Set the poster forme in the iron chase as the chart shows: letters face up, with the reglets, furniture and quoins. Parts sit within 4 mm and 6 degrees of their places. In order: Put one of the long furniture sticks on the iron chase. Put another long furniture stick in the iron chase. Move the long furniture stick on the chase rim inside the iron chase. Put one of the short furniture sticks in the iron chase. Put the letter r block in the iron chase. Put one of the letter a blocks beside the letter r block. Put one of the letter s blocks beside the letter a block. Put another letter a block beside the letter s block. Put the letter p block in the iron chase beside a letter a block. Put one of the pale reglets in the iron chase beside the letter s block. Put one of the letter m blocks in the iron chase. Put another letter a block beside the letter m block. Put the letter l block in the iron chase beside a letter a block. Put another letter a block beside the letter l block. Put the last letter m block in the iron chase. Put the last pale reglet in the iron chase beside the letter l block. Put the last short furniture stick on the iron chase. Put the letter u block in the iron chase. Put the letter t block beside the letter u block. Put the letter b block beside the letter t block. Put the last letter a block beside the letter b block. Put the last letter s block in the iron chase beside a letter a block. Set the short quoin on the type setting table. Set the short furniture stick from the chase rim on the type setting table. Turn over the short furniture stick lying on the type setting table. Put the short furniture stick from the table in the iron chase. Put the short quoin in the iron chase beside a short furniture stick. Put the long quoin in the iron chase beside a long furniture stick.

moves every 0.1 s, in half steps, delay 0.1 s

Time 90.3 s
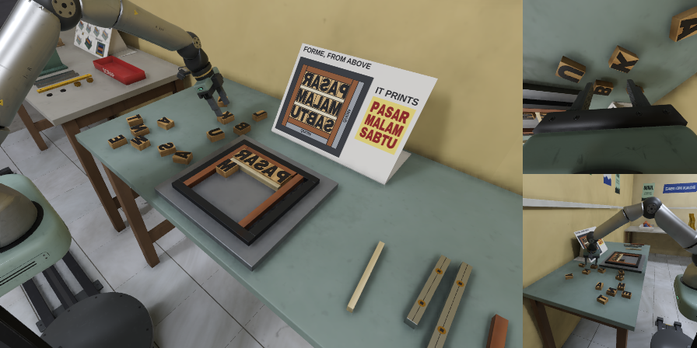C540 R463627492539592500524490597062e391532425

R491498599492482481500
R493500600491484482500
R493502598491484484500
R492506592491484484500
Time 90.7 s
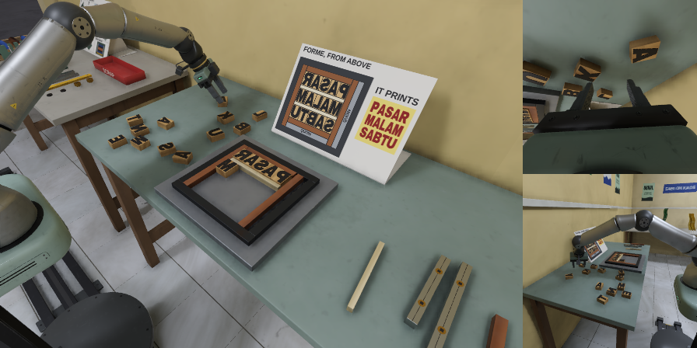C540 R461627514550587500510494599062e388546438

R492512581492486486500
R494518559495490489500
R499520535496492491500
R499512518
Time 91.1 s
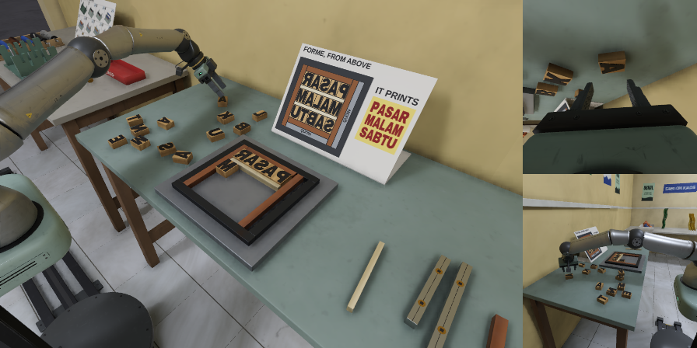C540 R459630529558581500500499600062e386567448

hold
hold
hold
R500516500
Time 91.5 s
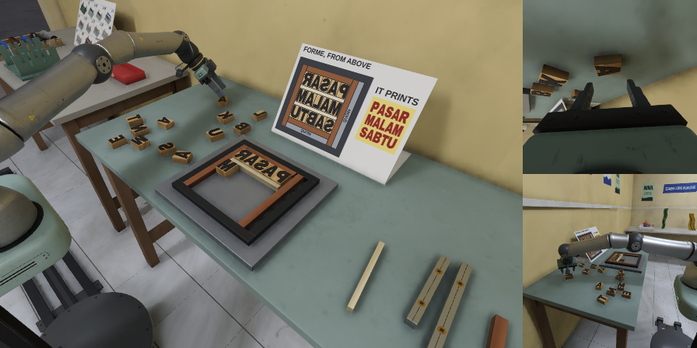C540 R459631531559581500499500600062e386571449

R500530500
R500532500
R500522500
R500512500
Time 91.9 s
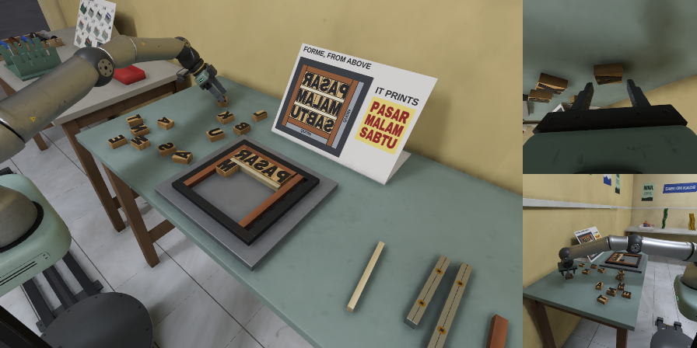C540 R459637530559581500499500600062e386574449

R500506500
hold
hold
R500500500500500500476
hold
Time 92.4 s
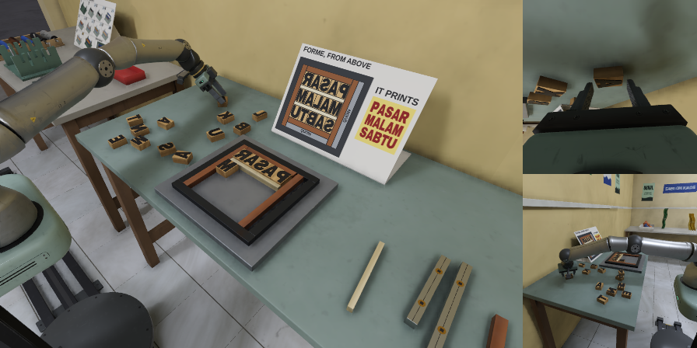C540 R459638531559581501499500600062e386574449

hold
hold
R500498500
R500482500
R501462497
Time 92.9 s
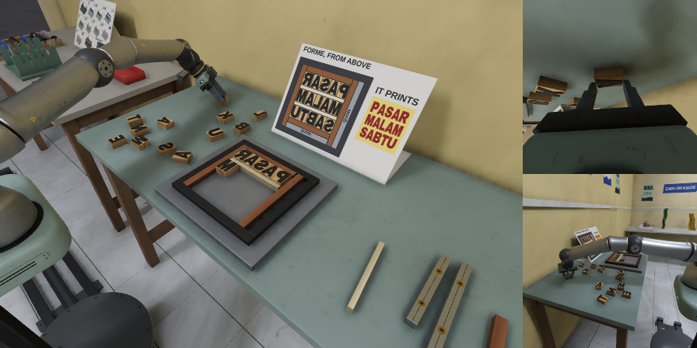C540 R459637530559581500499500600049e386574449

R503448486500504500500
R506446472501508502500
R511456442502512504500
R515468414500516504500
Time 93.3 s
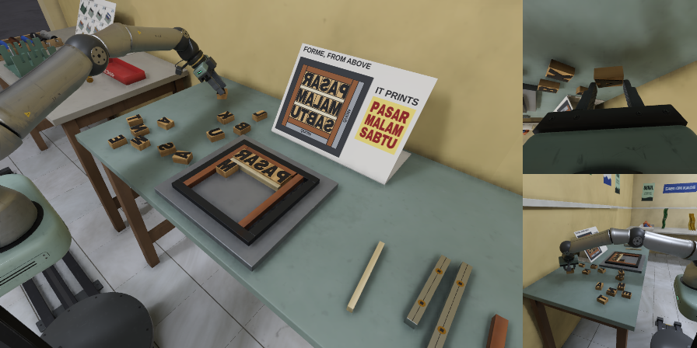C540 R460627526558581499503499600049e386565447

R516480403499518503500
R518490402499518503500
R519496397499518503500
R520498395499518503500
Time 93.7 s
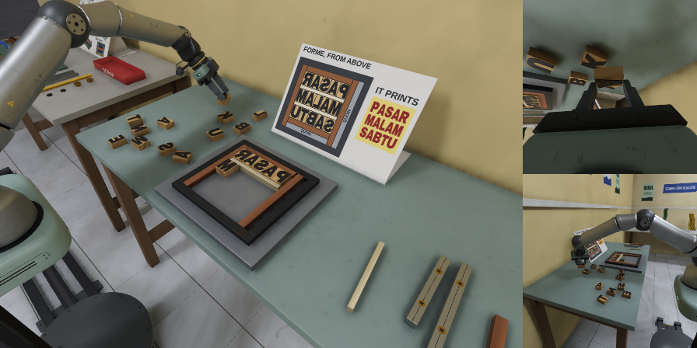C540 R464623504556582491516500599049e385545439

R518502395499518503500
R518502395501520502500
R518500395501520502500
R519498397499518503500e497466471
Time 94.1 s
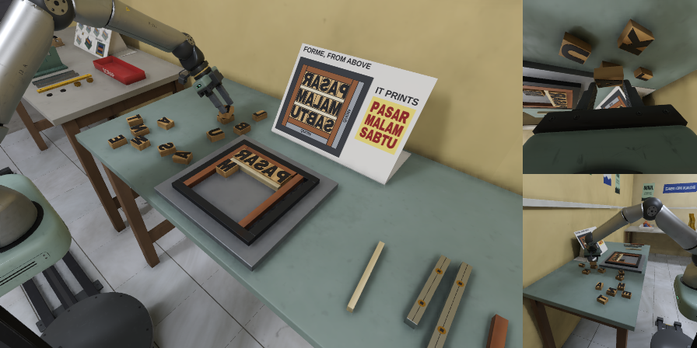C540 R469623480553583484531499595049e385533430

R516500401498518501500e496472474
R514498403497518499500e499474472
R517496398498520501500e503474471
R518496395500520500500
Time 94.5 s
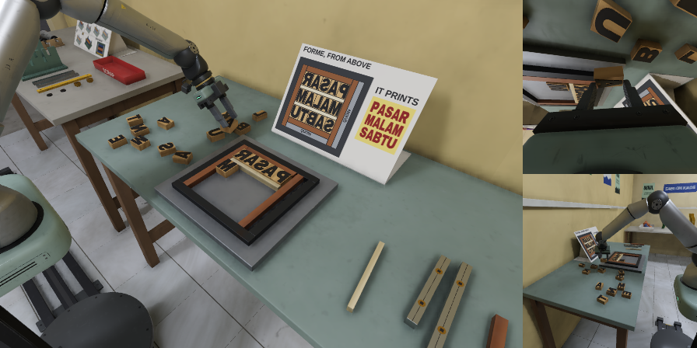C540 R472623458550583476543500590049e384526424

R519498397499518498500
R517500398497518499500
R517502398497518499500
R515504399497518497500
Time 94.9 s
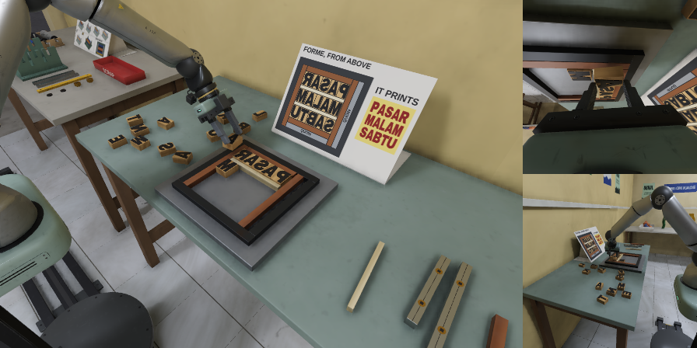C540 R477623434546583468556500583049e386521417

R513506406498516496500
R513508417499514498500
R511512437499512498500
R506514463499508498500
